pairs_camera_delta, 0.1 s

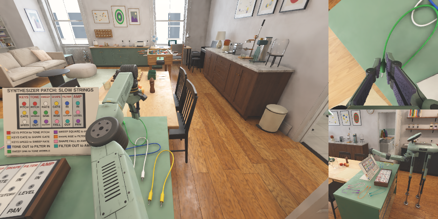R -158 32 769, 4 87 50, -51 45 -73, 12. Base. Head -1 31. Camera 490, 0 -86 -51

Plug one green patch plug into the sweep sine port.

position x=+16 y=-4 z=-7 rotation rx=-1.2 ry=-13.9 rz=-12.4 grip=-12 | base forward=+0 left=+0 turn_left=+0.0
